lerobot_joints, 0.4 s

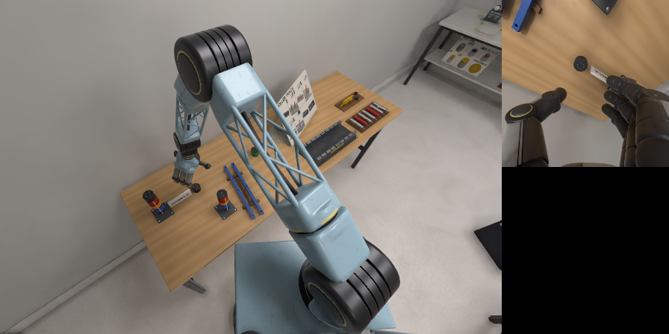R joints -34 55 5 101 10 14 -130, 603 464 975, 8 20 -98, -92 39 1, 68, tips 0 -46 176, 30 45 178, 0 45 178, -30 44 178. Torso joints 755. Base. Camera 11 199 1894, 55 -3 -83, -6 -100 0
{"j1.pos": -34.2, "j2.pos": 54.9, "j3.pos": 5.1, "j4.pos": 100.9, "j5.pos": 10.3, "j6.pos": 14.0, "j7.pos": -129.9, "grip.pos": 45, "thumb_x.pos": 0.0, "thumb_y.pos": -46.4, "thumb_z.pos": 176.0, "index_x.pos": 30.3, "index_y.pos": 44.9, "index_z.pos": 177.9, "middle_x.pos": 0.0, "middle_y.pos": 44.8, "middle_z.pos": 178.4, "ring_x.pos": -30.3, "ring_y.pos": 44.2, "ring_z.pos": 177.8, "t1.pos": 754.8, "forward.pos": 0.0, "left.pos": 0.0, "turn_left.pos": 0.0}

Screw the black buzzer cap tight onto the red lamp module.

{"j1.pos": -32.8, "j2.pos": 59.7, "j3.pos": 7.0, "j4.pos": 92.7, "j5.pos": 2.0, "j6.pos": 23.4, "j7.pos": -144.8, "grip.pos": 45, "thumb_x.pos": 0.0, "thumb_y.pos": -46.4, "thumb_z.pos": 176.0, "index_x.pos": 30.3, "index_y.pos": 44.8, "index_z.pos": 177.9, "middle_x.pos": 0.0, "middle_y.pos": 45.0, "middle_z.pos": 178.3, "ring_x.pos": -30.3, "ring_y.pos": 43.4, "ring_z.pos": 178.2, "t1.pos": 755.1, "forward.pos": 0.0, "left.pos": 0.0, "turn_left.pos": 0.0}
